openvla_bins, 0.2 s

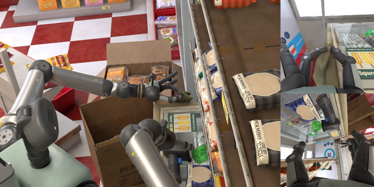R 101 167 1564, 32 24 92, -92 -15 36, 122, tips 0 -71 145, 23 69 147, 0 69 147, -23 69 147. L 164 0 1988, 100 6 1, -4 69 -72, 3, tips 0 14 146, 23 -105 127, 0 -6 144, -23 -104 128. Camera 2109, -11 -78 -61

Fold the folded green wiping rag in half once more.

128 128 128 128 128 128 246 128 128 128 128 128 128 128 128 128 128 128 128 127 139 116 139 126 130 0 128 128 128 128 128 128 128 128 128 128 128 128
